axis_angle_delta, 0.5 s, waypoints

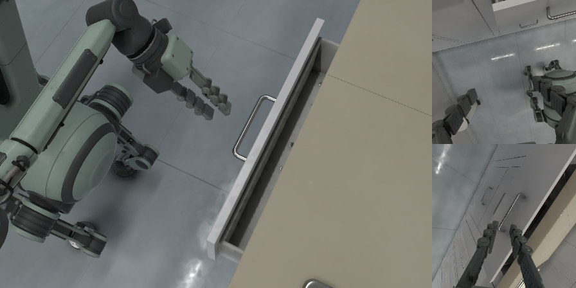R 539 119 780, 60 10 -79, 74 29 60, 28. L 459 406 864, 0 0 -100, 0 -100 0, 116. Camera 715 -214 1486, -18 35 -92, 90 44 -1

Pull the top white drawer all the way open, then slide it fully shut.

right position: 1.8 2.8 -3.1; rotation: 0.37 -0.35 -0.86 19.1
left position: 0.0 0.0 0.0; rotation: -1.00 -0.04 0.03 0.1
